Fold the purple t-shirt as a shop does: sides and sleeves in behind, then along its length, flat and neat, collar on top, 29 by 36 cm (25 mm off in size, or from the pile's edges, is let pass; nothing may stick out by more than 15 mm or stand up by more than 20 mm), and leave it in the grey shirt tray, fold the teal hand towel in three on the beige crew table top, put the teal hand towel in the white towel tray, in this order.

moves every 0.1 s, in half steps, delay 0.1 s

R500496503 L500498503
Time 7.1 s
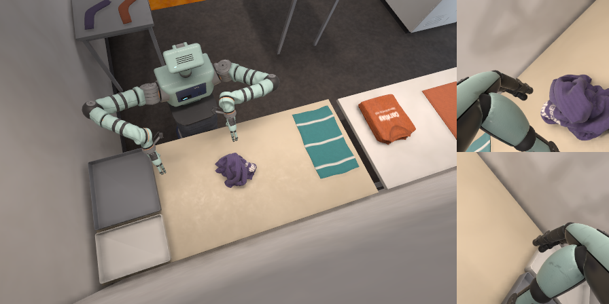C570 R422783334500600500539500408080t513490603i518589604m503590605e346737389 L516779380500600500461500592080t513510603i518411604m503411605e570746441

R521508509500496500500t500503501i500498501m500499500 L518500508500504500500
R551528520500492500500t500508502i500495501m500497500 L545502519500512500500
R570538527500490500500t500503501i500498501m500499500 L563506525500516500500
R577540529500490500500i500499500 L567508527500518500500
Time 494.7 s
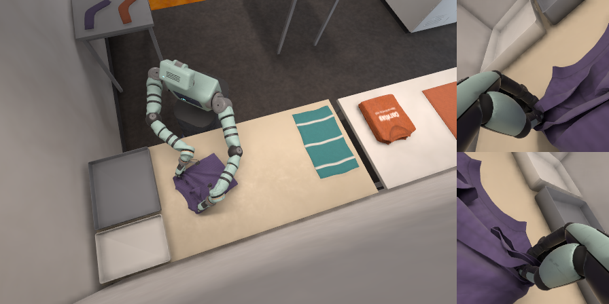C570 R438845336500600499434500425001t515536603i518550606m505550605e400793408 L474844284499600500582500558000t514459600i518451605m504454604e522810363

R496500501509504492500t503530482 L496498501507500489500
R494498502511502491500 L497500500508500488500
R494498502509502489500 L496498501508500488500
R494500502508504491500 L494496502507500489500
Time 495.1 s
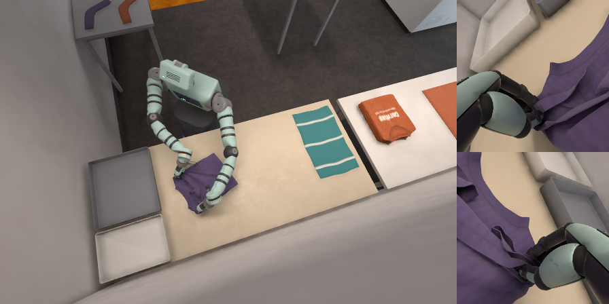C570 R438846336507599507433510427001t515536603i518550606m505550605e401794408 L474845283508599506581490557000t514459600i518451605m504454604e515807361

R494500502509504492500e514498501 L496496501507500489500
R494500502511502491500 L497498500507500489500
R496498501509502492500 L497498500505500488500
R496498501506502495500 L495498504505500488500
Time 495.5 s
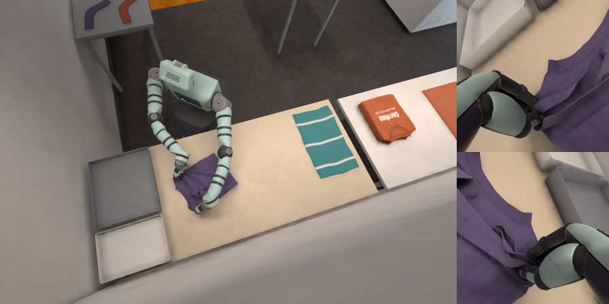C570 R437847335514598514432520430001t515536603i518550606m505550605e404794408 L473846282516598512580480556000t514459600i518451605m504454604e505802359

R495496504503502495500 L497498508505500490500e426458500
R497496505 Le444468503
hold
hold
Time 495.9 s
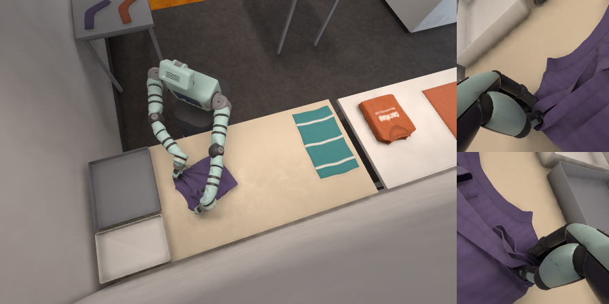C570 R437847335516597516432523430001t515536603i518550606m505550605e404794408 L473846282520597514579476556000t514459600i518451605m504454604e495796359

hold
hold
hold
hold
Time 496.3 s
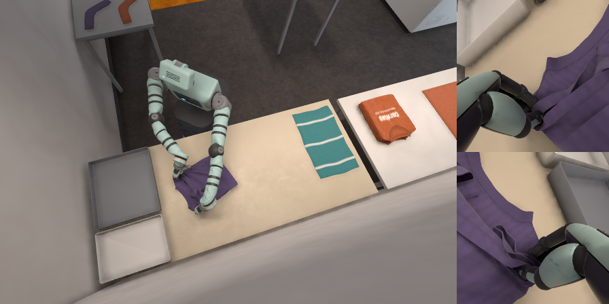C570 R437847335516597516432523430001t515536603i518550606m505550605e404794408 L473846282520597514579476556000t514459600i518451605m504454604e495796359

R498496507
hold
R497496505
hold
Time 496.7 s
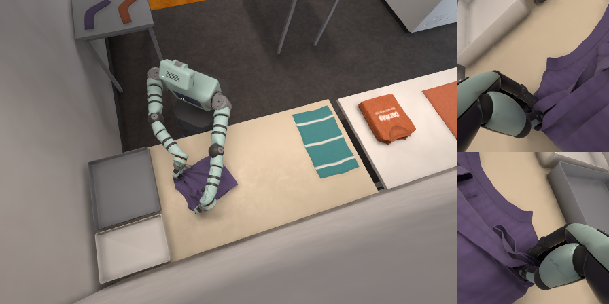C570 R437847335516597516432522430001t515536603i518550606m505550605e404794408 L473846282520597514579476556000t514459600i518451605m504454604e495796359

hold
hold
R497496503497500503500 L497494508498500501500
R493496501495498504500t502526486i498479490m499491496e506492500 L494494505497500505500t503482490i498519491m500506497e510510499
R490496501495498504500t500511495i499489496m499496498e502488499 L492496507495500507500t501496498i499509496m500501499
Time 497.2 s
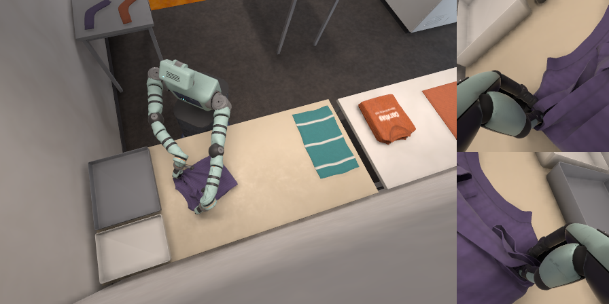C570 R436847335515598515432521430001t515536603i518550606m505550605e403793408 L472846282519597513580477556000t514459600i518451605m504454604e496797359

R492496499494498505500t499496500i499498499m499500500e503494500 L494496505497500505500t499510503i499500500m500496501
R492494499494498505500t499488501i500505499m500505500 L494496505497500505500t498518504i498494501m500492502e500506500
R490494501495500504500t498492501i500501500m500501501 L491494508494500505500i499497500m500494502e526524499
R494498500497500505500t499488500i500507500m500506500 L495496507495500507500t499515502i499492500m500492501e518518500
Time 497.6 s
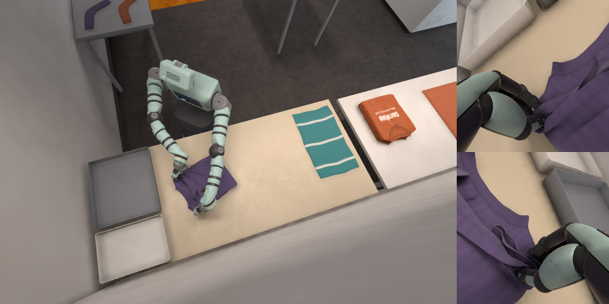C570 R434846334511599511432516428010t513529604i518551605m503552605e403791408 L471846281515598510580482556009t513470604i518448605m504448605e500799359

R496496501494498505500t499496500i500503500m500503500 L495496507495500507500t500504501i500499500m500499500
R493498501494498505500t500493500i500507500m500508500 L494498505495500507500t500505500i500494500m500495500
R493496501494498505500t500499500i500502500m500503500 L494494505495500507500t501500500i500498500m500499500
R494496502495500504500t500494500i500507500m500507500 L495496507497500505500t500506500i500493500m500493500
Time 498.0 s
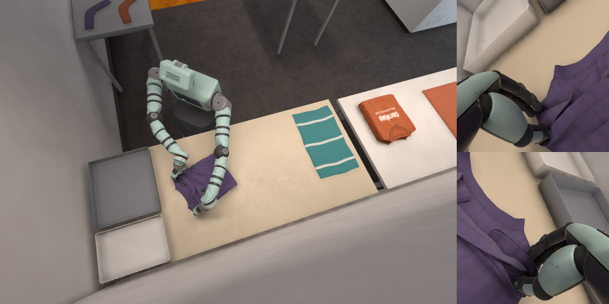C570 R433847333507600507432510427024t512521604i518557605m503558605e402791408 L469846280510599507581488557023t512479605i518443605m504443606e503802359

R494496502495500504500t500498500i500502500m500501500 L497496505497500505500t500501500i500499500m500499500
R496496501494498505500t500493500i500507500m500506500 L497496505495500507500t500506500i500494500m500494500
R496496501494498505500t500492500i500507500m500507500 L495494507495500507500t500508500i500493500m500493500
R496492501495498504500 L497490505497500505500
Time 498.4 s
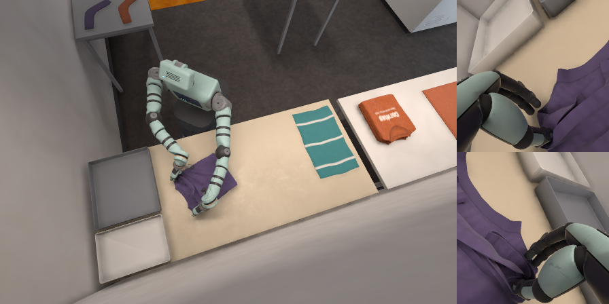C570 R432846332503600503433504426034t512516604i518563605m503563605e401791408 L468846279506600504582493557032t512483605i518438605m504438606e506804360

R497486503497498503500t500496500 L497486505498500504500
R497478503497498503500m500501500 L495480507497500503500
R496470501495498504500 L498472507495500504500
R496464501495498504500 L498466507
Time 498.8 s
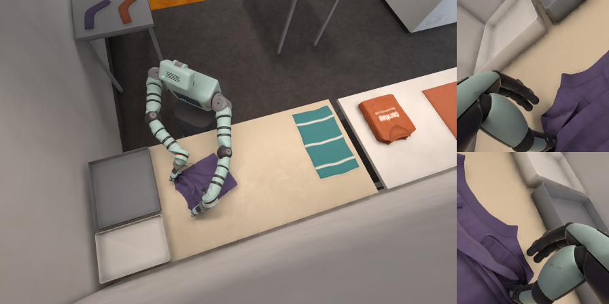C570 R432843331501600500434501425044t512511604i518567605m503568605e400789408 L467843279503600502582497557043t512489605i518433605m504433606e509804360

R497460503497498503500 L498462507498500504500
R498458504497498503500 L498460507497500505500
R498458504497498503500 L498462507
R498474504 L500474506498500501500
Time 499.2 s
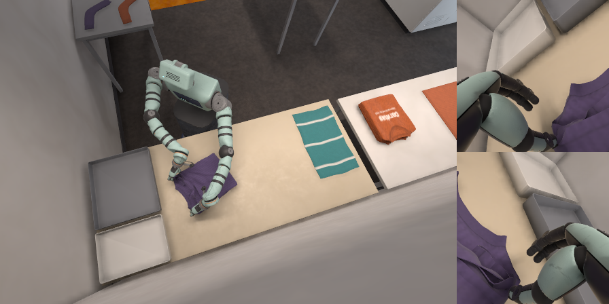C570 R431835331498600498435497424044t512511604i518568605m503568605e399784408 L467836279499600500582501557044t512489605i518433605m504433606e510802360

hold
hold
R500496503
hold
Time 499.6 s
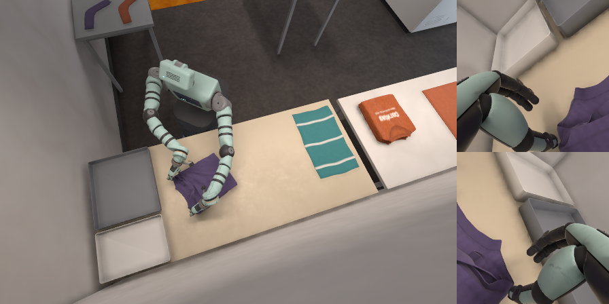C570 R431833331498600498435497424044t512511604i518568605m503568605e400784408 L467834279499600499582501557044t512489605i518433605m504433606e510802360

hold
hold
hold
hold
Re502520499
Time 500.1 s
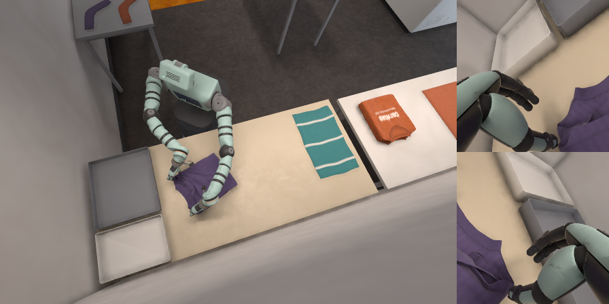C570 R431833330498600497435497424044t512511604i518568605m503568605e400784408 L467834279499600499582501557044t512489605i518433605m504433606e510802360

R497496503498498501500e499526498 L499494508
R489498499497494503500e489520499 L506494519500498500500
R482498494493488504500 L510494531
R481502493491486505500 L513494536
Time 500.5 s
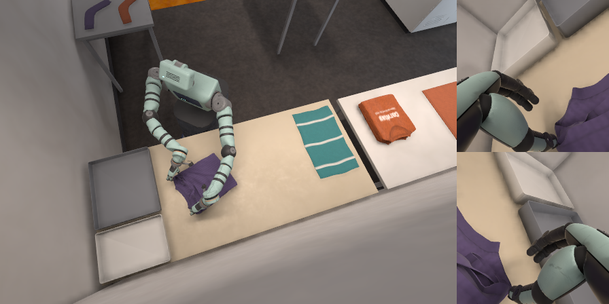C570 R429833329496600495439493421044t512511604i518568605m503568605e396787408 L468834282499600499581501558044t512489605i518433605m504433606e516804361

R482500492492488507500 L513494536
R487502490494488505500 L514494535500498500500
R489504491493486504500 L514494535
R494504490491486505500 L511494535
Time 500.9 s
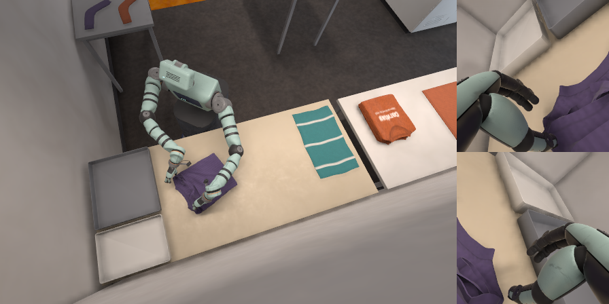C570 R426835326493599489448486416044t512511604i518568605m503568605e392788408 L471833289499600499581501559044t512489605i518433605m504433606e527807364

R495506488494486505500 L510494533501498502500
R498508486497486503500 L513494534
R502510480497488500500 L513496534
R505512475499488498500 L513496534
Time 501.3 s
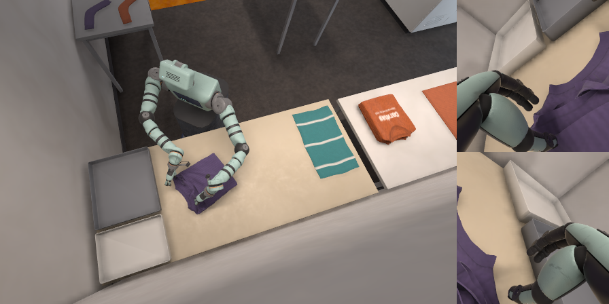C570 R426838321492599485458483411044t512511604i518568605m503568605e392791408 L474833297499600499580502560044t512489605i518433605m504433606e535807367

R508516472500488500500 L513494534500498500500
R508518472497488500500 L512494532e527490513
R508518475497488500500 L512494532
R504518483499488498500 L511494535
